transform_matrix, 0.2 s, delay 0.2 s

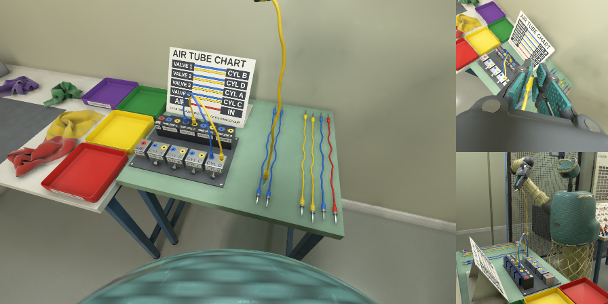R 600 -52 1373, 63 23 -74, 35 -94 0, 12. Camera 128 1 1455, 65 1 -76, 2 -100 0
matrix: 0.697 0.346 0.628 0.600 0.258 -0.938 0.231 -0.052 0.669 0.001 -0.743 1.373; gripper: 0.012

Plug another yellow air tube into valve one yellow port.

matrix: 0.695 0.354 0.626 0.598 0.263 -0.935 0.237 -0.049 0.669 0.000 -0.743 1.373; gripper: 0.000
